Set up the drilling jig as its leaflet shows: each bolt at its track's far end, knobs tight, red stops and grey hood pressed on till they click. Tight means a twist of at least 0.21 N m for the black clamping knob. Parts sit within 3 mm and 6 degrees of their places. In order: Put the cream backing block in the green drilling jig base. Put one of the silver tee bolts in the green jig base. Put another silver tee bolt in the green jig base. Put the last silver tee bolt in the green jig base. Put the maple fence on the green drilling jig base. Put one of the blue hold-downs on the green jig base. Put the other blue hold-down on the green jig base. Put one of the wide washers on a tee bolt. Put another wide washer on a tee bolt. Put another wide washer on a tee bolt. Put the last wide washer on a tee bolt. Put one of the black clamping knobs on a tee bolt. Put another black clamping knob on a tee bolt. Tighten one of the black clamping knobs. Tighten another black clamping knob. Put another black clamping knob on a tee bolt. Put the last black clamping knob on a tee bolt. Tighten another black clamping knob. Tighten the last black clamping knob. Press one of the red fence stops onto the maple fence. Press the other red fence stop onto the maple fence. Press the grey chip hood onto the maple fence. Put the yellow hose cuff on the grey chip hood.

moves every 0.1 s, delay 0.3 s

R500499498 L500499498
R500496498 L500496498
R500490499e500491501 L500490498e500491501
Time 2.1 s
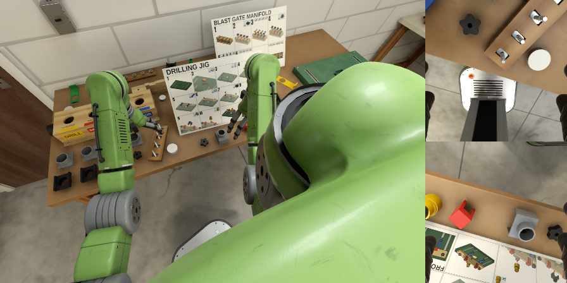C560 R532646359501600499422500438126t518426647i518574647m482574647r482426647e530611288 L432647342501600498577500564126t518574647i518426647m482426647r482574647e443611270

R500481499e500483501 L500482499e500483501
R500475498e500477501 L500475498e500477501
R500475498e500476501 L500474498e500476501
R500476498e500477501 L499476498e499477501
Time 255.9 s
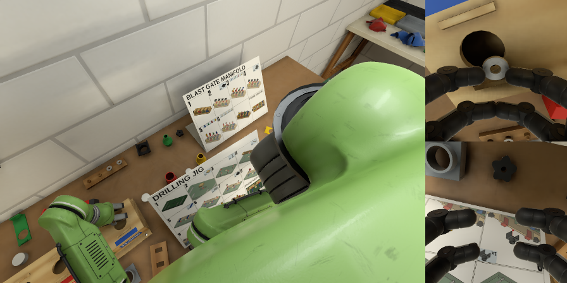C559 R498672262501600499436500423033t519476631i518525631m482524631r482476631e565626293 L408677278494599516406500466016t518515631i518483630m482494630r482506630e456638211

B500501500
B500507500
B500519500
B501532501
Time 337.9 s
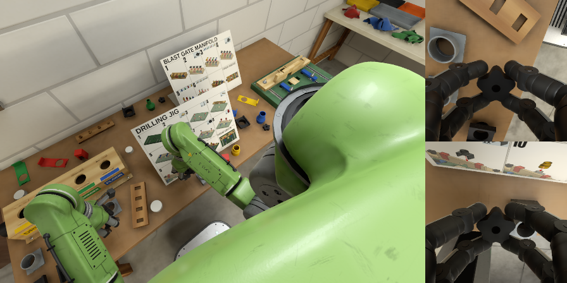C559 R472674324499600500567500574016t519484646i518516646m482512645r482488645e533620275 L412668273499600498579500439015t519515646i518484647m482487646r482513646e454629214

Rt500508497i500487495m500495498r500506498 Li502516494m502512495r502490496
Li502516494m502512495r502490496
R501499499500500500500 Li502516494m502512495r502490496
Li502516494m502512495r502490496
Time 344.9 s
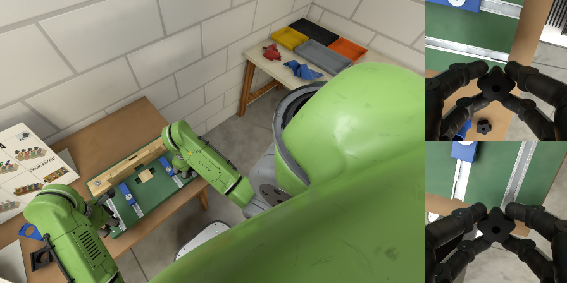C559 R472674325499600501553500585017t519484645i518517646m482512645r482487645e533619275 L412668273499600498579500439015t518515647i518484647m482487646r482513645e454629214

R461497507508488505500i502486495m502495498r502506498 L469504538504499503500t499487495i501517493m501514494r501488495
R463497508507488505500t499510496i501484494m502493497r502508497 L465503542505499503500t499486494i501519492m501516493r501486494
R469500506506490504500t499511495i501482492m502491496r502510495 L464503543506499503500t499484493i501521491m501518492r501484493
R481503503504494503500t499513494i501480491m502489495r502512494 L465503542506499504500i501521491m501517492r501484493
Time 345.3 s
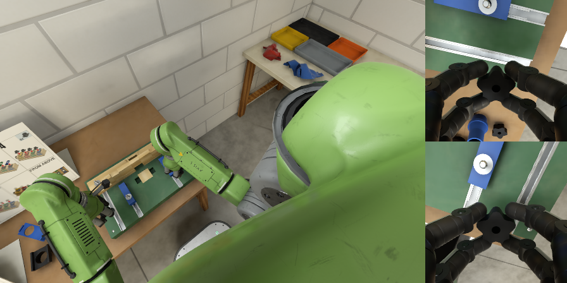C559 R458672327494599509541494591017t519484645i518517646m482512645r482487645e527620279 L402669285496600502579504439015t519515647i518484647m482487646r482513645e446629225

R493507500502497502500i501480491m502489495r502512495 L468503539506500504500i501520491m501517492r501484493
R499506499t499510496i502484493m502492497r502508497 L472504533505500504500i501520491m501517493r501485494
Rt499508497i502487495m502496499r502505499 L477506526504500503500i501520491m501517493r501485494
R501500499500500501500i502487495m502496498r502506498 L486508516503499502500i501520491m501517492r501484493
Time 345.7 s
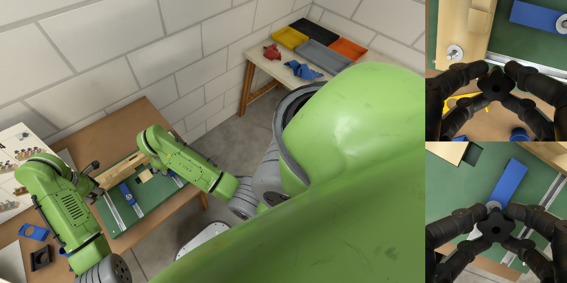C560 R450674328490598514532490594016t519484645i518516645m482512645r482488645e524622281 L387671303493599508580511441014t519515646i518485647m482487646r482513645e436629238

Ri502486495m502495498r502506498 L494509507i501520491m501517492r501484493
Ri502486495m502495498r502506498 L499507501i501520491m501517492r501485493
Ri501486495m502495499r502506498 Lt499487495i501517493m501514494r501487495
Ri501486494m502495498r502506497 L501500499501501501500t499489496i501514495m501511496r501490497
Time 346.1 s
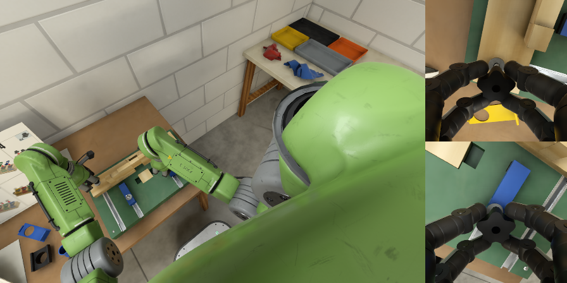C560 R449675328489598514532490594017t518484645i518516646m482512645r482487645e524622280 L380674311490599511580514442014t519515646i518485647m482487646r482513645e431628244

Ri501486495m502495498r501506498 Li501514495m501511496r501490497
Ri501486495m501494498r501506498 Li501514494m501511495r501490496
Ri501486494m501495498r501506498 Lt499488495i501515494m501512495r501490496
Ri501486495m501495498r501506498 L501500499i501515494m501512495r501490496
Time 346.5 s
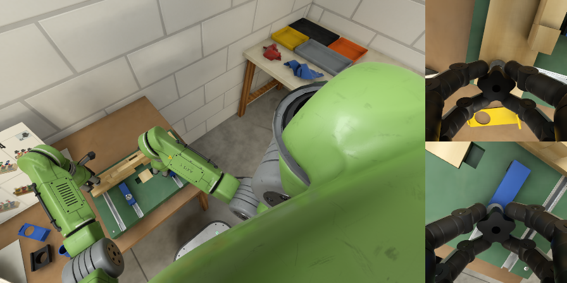C560 R449674328489598514532490594017t518484645i518516646m482512645r482487645e524622281 L380676311490599512579516441014t519515647i518485647m482487646r482513646e431629243

R501503500i501486495m501495498r501506498 L502502498i501515494m501511495r501490496
R502506500i501486495m501495498r501506498 L502504498500502500500i501515494m501511495r501490496
R502506500i501486495m501495498r501506498 L502503499i502515494m502511495r501490496
R501503499i501486494m501495498r501506497 L501502500i502515494m502512495r502490496
R500501500i501486494m501495498r501506497 L500502501i502515494m502512496r502490496
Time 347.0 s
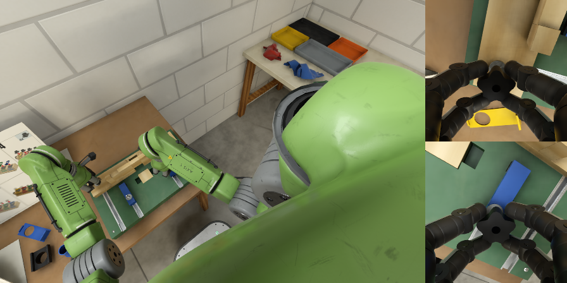C560 R449676328489598514532490594017t518484645i518516646m482512645r482487645e524623281 L380677311489599512579516440014t519515647i518485647m482487646r482513646e432630243

R499501501i501486494m501495498r501506498 L500501501i502515494m502512496r502490496
R499501501i501486494m501495498r501506498 L500500501i502515494m502512495r502490496
R499500501i501486494m501495498r501506498 L500500501i502515494m502512495r502490496
R499500501i501486495m501495498r501506498 L499500501i502515494m502512495r502490496
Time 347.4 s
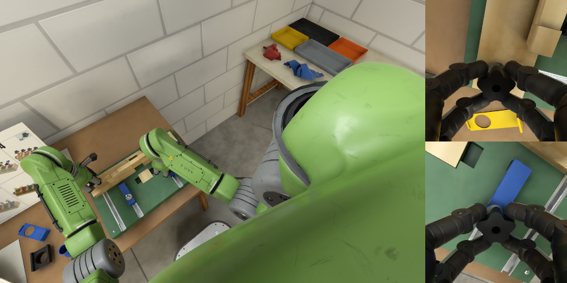C560 R449677329489598514532490594017t518484645i518516646m482512645r482487645e524623281 L380678311490599512578516440014t519515647i518485647m482487646r482513646e431630243

R499500501i501486495m501495498r501506498 L499500501i502515494m502512495r502490496
R500501501497501497500i501486495m501495498r501506498 L499500501497500497500i502515494m502512495r502490496
R499501501493501494500t500510496i501485494m501494498r501507498 L500501501493500494500i502515494m502511495r502490496
R498501501491500493500t500509497i501486495m501495499r501506498 L499501501491500493500i502516494m502512495r502489496
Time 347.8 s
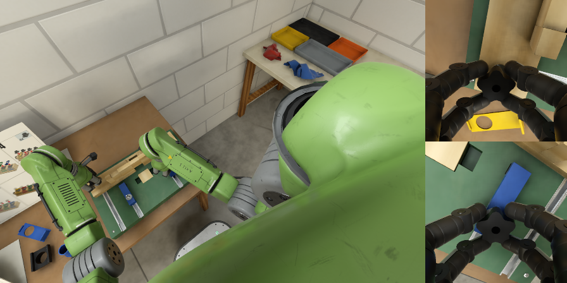C560 R449678329489598514532490594017t518484645i518516646m482512645r482487645e523623281 L380678312490599512578516440014t519515647i518485647m482487646r482513646e431629244

R499501501491500493500i501486495m501495499r501506498 L499501501491500493500i502515494m502511495r502490496
R500500500i501486495m501495499r501506498 Li502515494m502511495r502490496
R501499499498500499500t499509496i501486494m501495498r501506498 L502499499498500499500i502515494m502511495r502490496
Rt499510496i501485494m501494497r501507497 Li502515494m502511496r502490496
